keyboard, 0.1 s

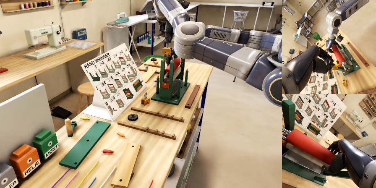R 198 440 1210, 0 100 0, -91 0 40, 62, tips 15 8 124, 21 85 125, 4 86 126, -12 86 122, -28 87 110. L 130 257 1052, -1 100 0, -38 0 -93, 0, tips 16 -39 124, 24 -53 126, 6 -50 124, -10 -42 59, -21 -40 54. Base. Camera 600, 0 47 88, 100 0 0

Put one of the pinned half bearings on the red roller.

R> x1 L> d1 f8 w1
